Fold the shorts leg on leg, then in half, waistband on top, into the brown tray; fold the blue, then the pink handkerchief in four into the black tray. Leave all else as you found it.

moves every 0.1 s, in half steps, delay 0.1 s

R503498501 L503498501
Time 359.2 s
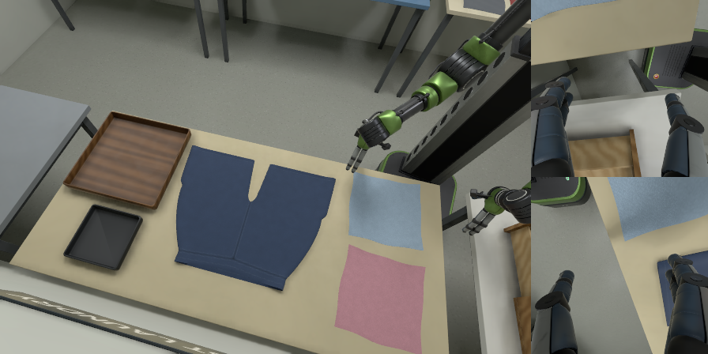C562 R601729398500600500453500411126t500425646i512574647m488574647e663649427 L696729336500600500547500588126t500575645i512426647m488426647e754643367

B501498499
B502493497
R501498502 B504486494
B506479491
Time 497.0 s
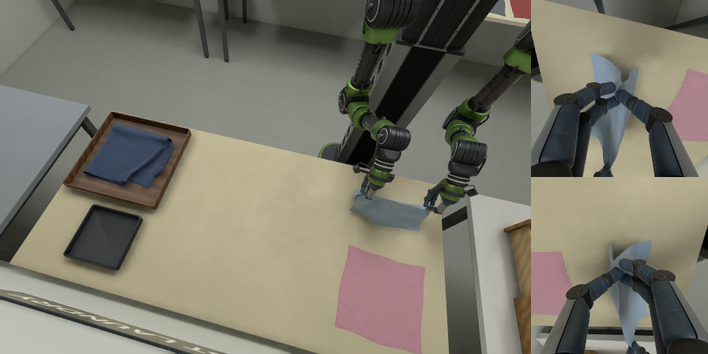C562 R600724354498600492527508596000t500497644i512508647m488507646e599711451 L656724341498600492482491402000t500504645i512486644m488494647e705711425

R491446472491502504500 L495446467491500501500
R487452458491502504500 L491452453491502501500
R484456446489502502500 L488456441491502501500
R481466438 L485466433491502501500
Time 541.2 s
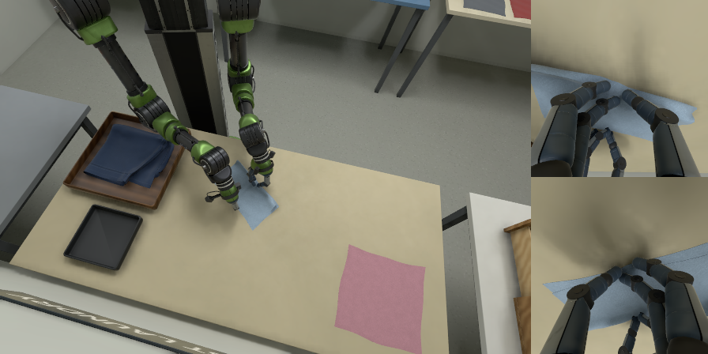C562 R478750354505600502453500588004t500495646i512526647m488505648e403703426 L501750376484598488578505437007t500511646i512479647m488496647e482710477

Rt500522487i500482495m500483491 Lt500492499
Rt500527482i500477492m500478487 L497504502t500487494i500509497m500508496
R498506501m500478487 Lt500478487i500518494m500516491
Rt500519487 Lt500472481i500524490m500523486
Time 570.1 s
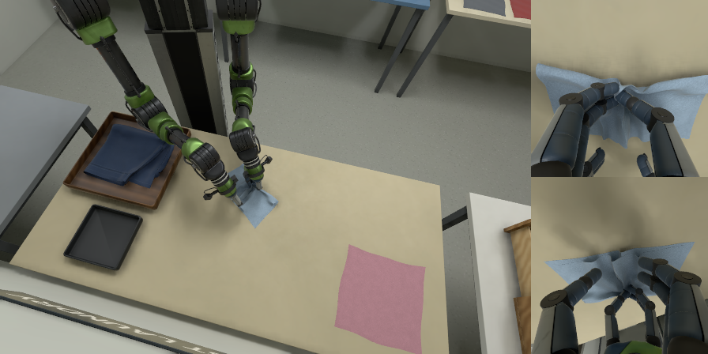C562 R479742358517598512443500582050t500466645i512534646m488532647e400704426 L498750374498600500557501418000t500504644i512491644m488493646e485710473

L504482507498500501500
L507478510497500502500
L508476512495500503500
L509476511
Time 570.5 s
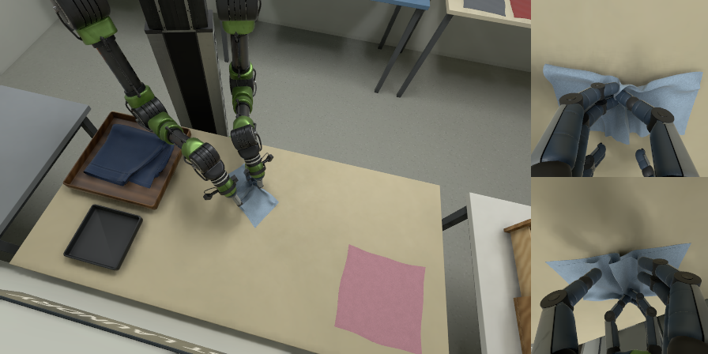C562 R479741358517598512443500582050t500466645i512534646m488532647e400704426 L498747375497600499557501418000t500504643i512492644m488493646e484710474

L509478511498500504500
L509480511498500504500
L509482511496500505500
L509486511
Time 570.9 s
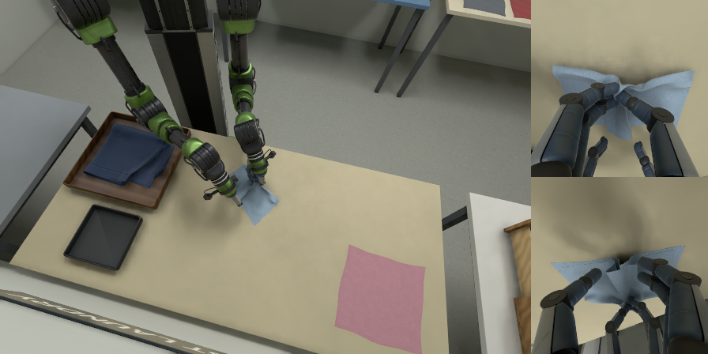C562 R479742358517598512443500582050t500466645i512534646m488532647e400704426 L500744376495600497557501418000t500504643i512492644m488493646e484710475

L508488509497500502500
L506492508
L503494505498500501500
hold
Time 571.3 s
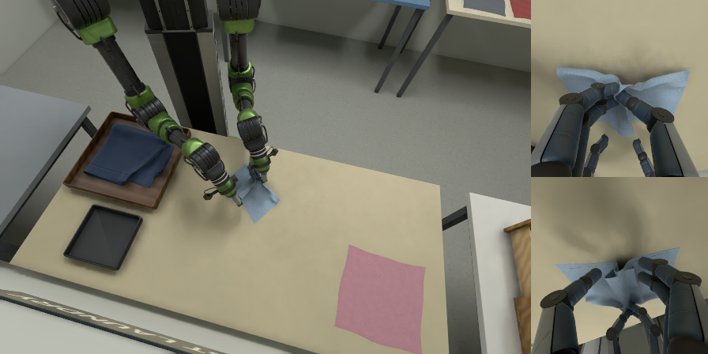C562 R479742358517598512443500582050t500466645i512534646m488532647e400704426 L502742378494600496557500418000t500504643i512492644m488493646e483710477

hold
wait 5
R502498499504500502500t500508500i500492500m500491500
R503500498508500504500t500503500i500498500m500497500
R509500496514500507500t500512497i500491498m500490498
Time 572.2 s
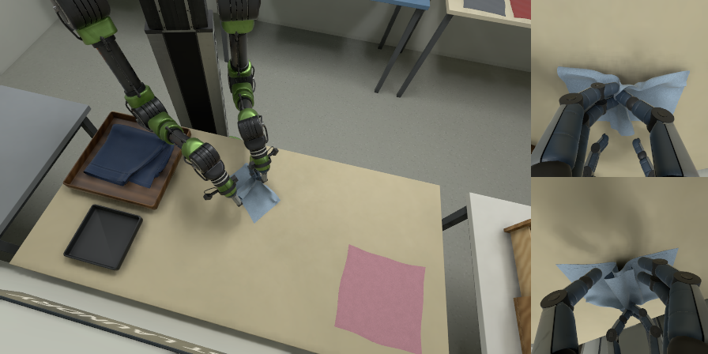C562 R479742358517598512443500582047t500468645i512532647m488531647e400704426 L502742378493600495557500418000t500504643i512492644m488493646e483710477

R513502494519502511500t500505500i500495500m500494500
R516504495525502512500
R516504495526502514500t500501502i500497501
R515504497526500514500t500505499i500496499m500496499
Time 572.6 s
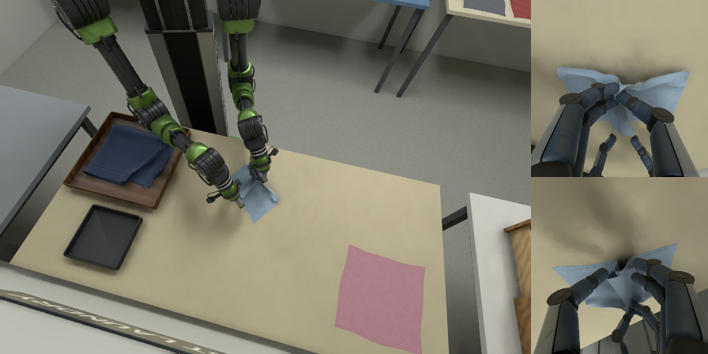C562 R481742357512597521443489582031t500476645i512525646m488523647e405701420 L502742378493600495557500418000t500504643i512492644m488493646e483710477

R513502498526500514500t500515495i500489497m500488496
R513504501526500514500t500499500i500499500m500501500
R511504502526502514500m500504501
R509506506526502514500
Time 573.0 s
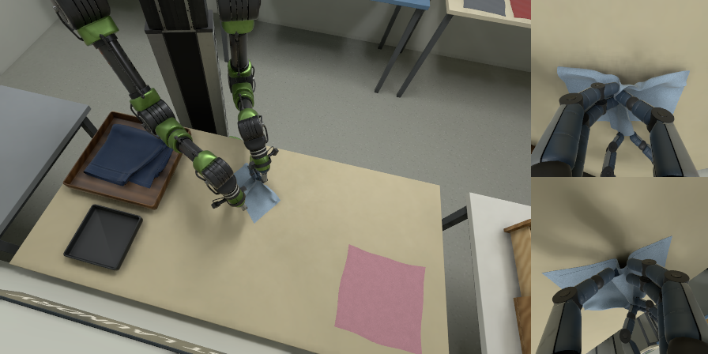C562 R484743357504593536445472579016t500484643i512518645m488516645e412694413 L502742378493600495557500418000t500504643i512492644m488493646e483710477

R508506509526502514500t500497501
R508508512526500514500
R506508513526500514500
R505508516526500514500
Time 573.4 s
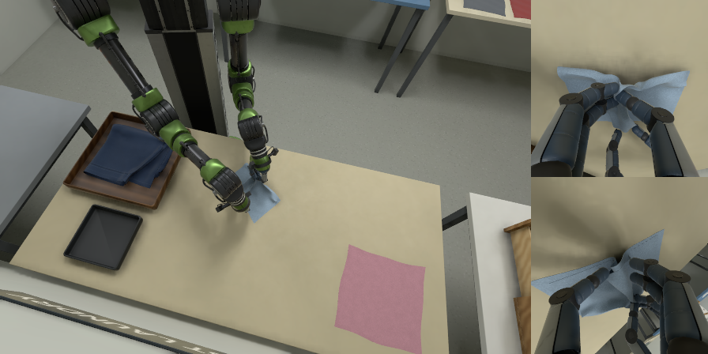C562 R485745358497587549449456574028t500477645i512522646m488522646e418687406 L502742378493600495557500418000t500504643i512492644m488493646e483710477

R504508517523502513500
R503506515519502511500
R502504513515502509500
hold
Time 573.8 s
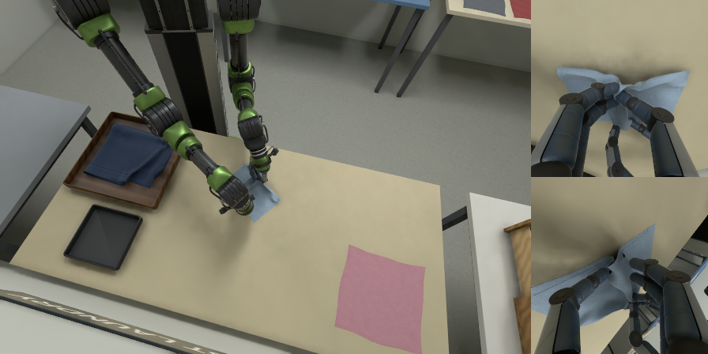C562 R486746361491579561453442567028t500477646i512522646m488522646e424679400 L502742378493600495557500418000t500504643i512492644m488493646e483710477

hold
hold
hold
hold
R500496500t500492500i500508500m500508500 L498496501
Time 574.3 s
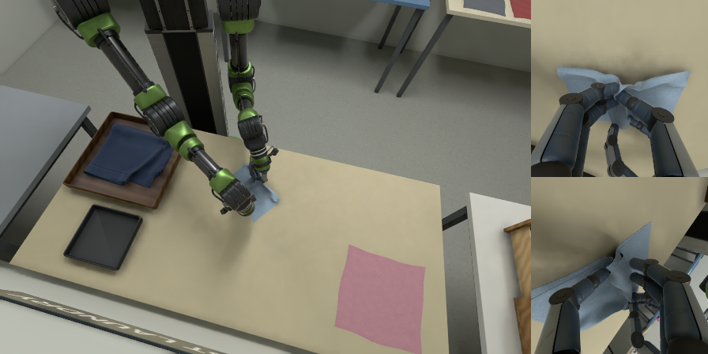C562 R486746362489576564455439565028t500477646i512522646m488522646e426676398 L502742378493600495557500418000t500504643i512492644m488493646e483710477

R502494499 L498494501
R504492495 L498490501
R504490495 L499486503
R504490495 L498484504
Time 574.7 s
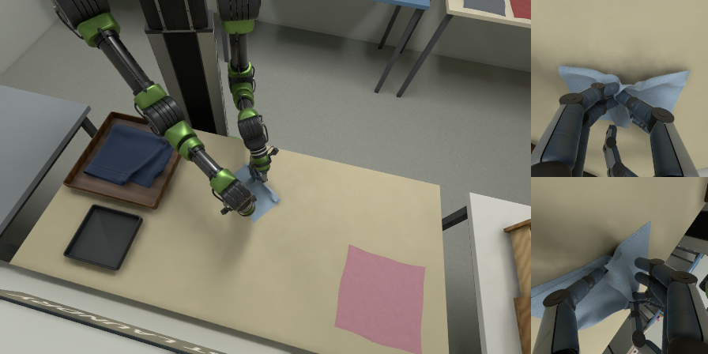C562 R487746361489576564455439565043t500469646i512529646m488529646e426675398 L502741378493600495557500418000t500504643i512492644m488493646e483710477

R502490496 L499482503
L499482503
L499482503
L499482503
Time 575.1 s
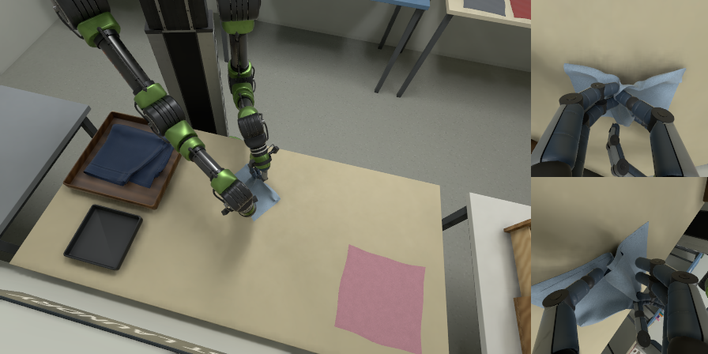C562 R488745360489576564455439565044t500469646i512530646m488530646e427673397 L502738378493600495557500418000t500504643i512492644m488493646e483710476

R498498501 L499484503
L498486501
L498488501
hold
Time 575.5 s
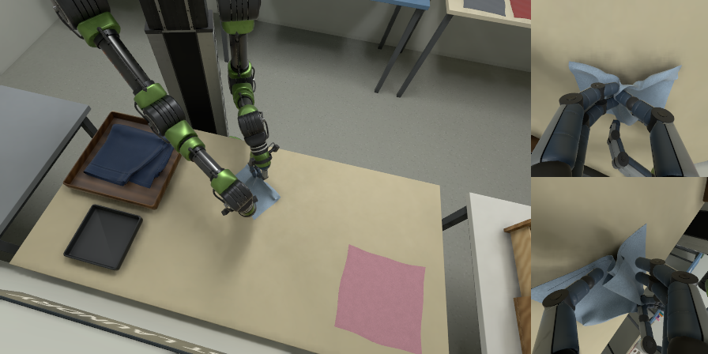C562 R488745360489576564455439565044t500469646i512530646m488530646e427673397 L502736378493600495557500418000t500504643i512492644m488493646e483710475

hold
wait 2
R498498504502500499500
R497498507504502499500
R497498509507502500500
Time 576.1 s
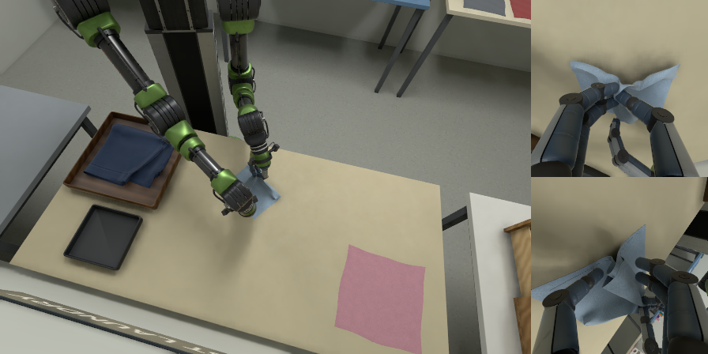C562 R488745360489576564455439565044t500469646i512530646m488530646e427673397 L502736378493600495557500418000t500504643i512492644m488493646e483710475

R499498513510504501500
R498498516512504500500
R498498516512506500500
R497498517512506500500
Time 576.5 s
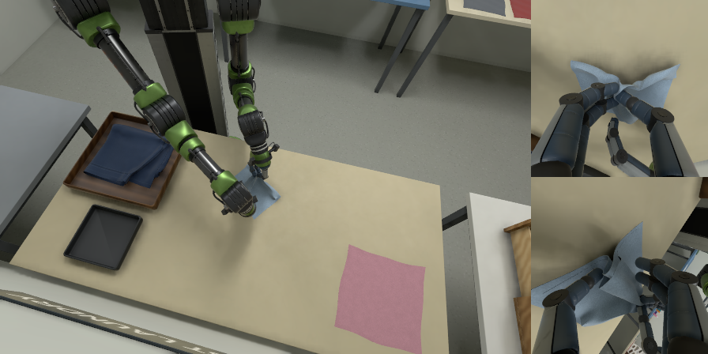C562 R488744362490572568456435562044t500469646i512530646m488530646e428672396 L502736378493600495557500418000t500504643i512492644m488493646e483710475

R497498514512506500500
R497498514509504499500
R498498511506504498500
hold
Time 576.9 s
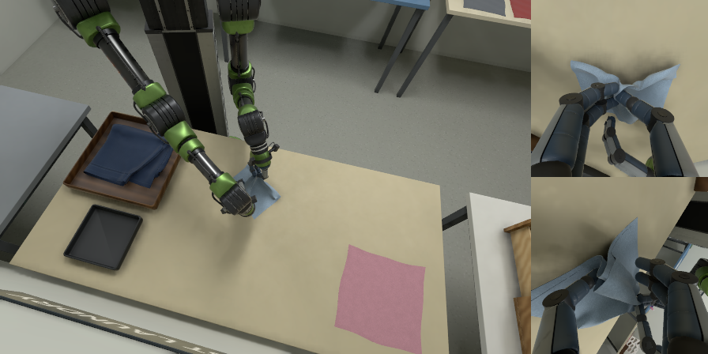C562 R488744364492568573458431559044t500469646i512530646m488530646e428670395 L502736378493600495557500418000t500504643i512492644m488493646e483710475

hold
hold
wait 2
R497498499t500504500i500496500m500496500
R499496498t500505500
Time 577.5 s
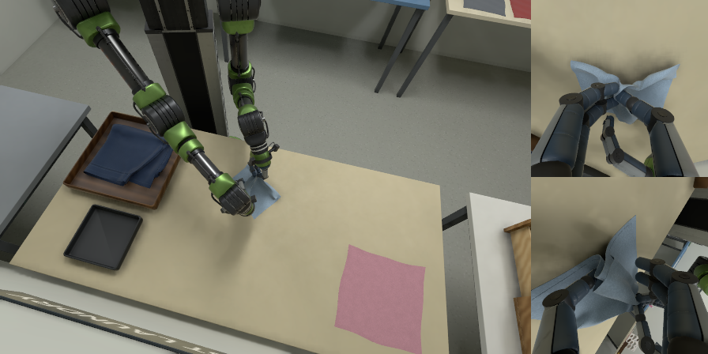C562 R488744365494567574458431559044t500469646i512530646m488530646e427671395 L502736378493600495557500418000t500504643i512492644m488493646e483710475

R499494496t500505500i500496500m500496500
R499494496500500500500t500505500i500496500m500496500
R499496496t500505500i500496500m500496500
R499496496t500505500i500496500m500496500
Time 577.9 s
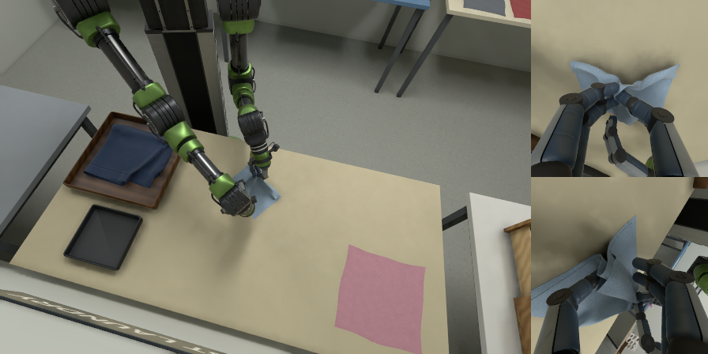C562 R488744364494567574458431559034t500474646i512525646m488525646e428669394 L502736378493600495557500418000t500504643i512492644m488493646e483710475

Rt500505500i500496500m500496500
R499498498500500500500t500505500i500496500m500496500
Rt500505500i500496500m500496500
R498502501t500505500i500496500m500496500
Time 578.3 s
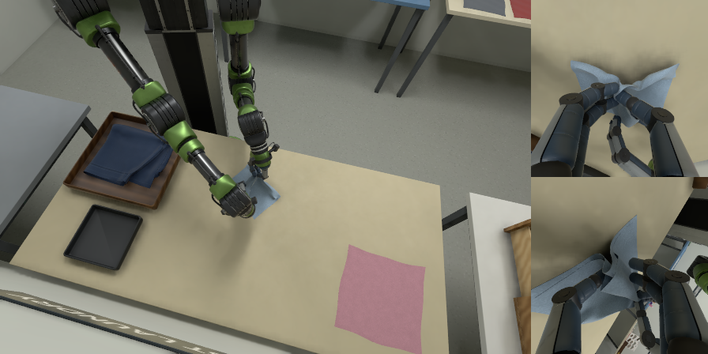C562 R488744363493567574458431559023t500481646i512521646m488520646e429667392 L502736378493600495557500418000t500504643i512492644m488494646e483710475

R500500500t500505500i500496500m500496500
R500500500t500505500i500496500m500496500
Rt500505500i500496500m500496500
Rt500505500i500496500m500496500
